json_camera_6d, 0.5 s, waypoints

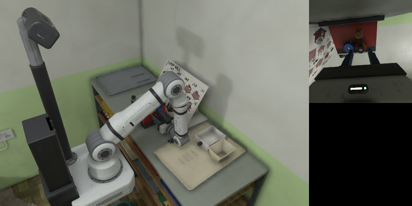R 20 79 1439, -56 -49 66, -83 34 -45, 45. Base. Camera 1018, 0 -80 -60
{"arm": {"position": [0.020, 0.079, 1.439], "rotation": [0.000, 0.801, 0.599, -0.826, 0.338, -0.452], "gripper": 0.045}, "base": [0.000, 0.000, 0.000]}

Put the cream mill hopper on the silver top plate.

{"arm": {"position": [0.068, 0.062, 1.371], "rotation": [0.356, 0.733, 0.580, -0.702, 0.619, -0.352], "gripper": 0.045}, "base": [0.000, 0.000, 0.000]}
